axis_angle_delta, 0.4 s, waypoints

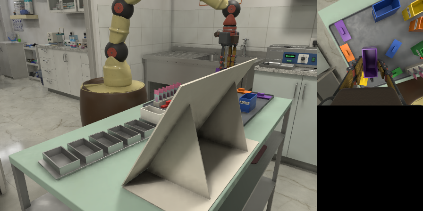R 624 38 1016, 1 0 -100, -63 -77 -1, 45. Base. Camera 654 -1190 1226, -28 90 -32, 95 30 0

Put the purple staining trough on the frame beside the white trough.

position: -5.9 -12.5 4.9; rotation: 0.12 -0.20 0.97 3.2; gripper: 3.7
base: 0.0 0.0 0.0
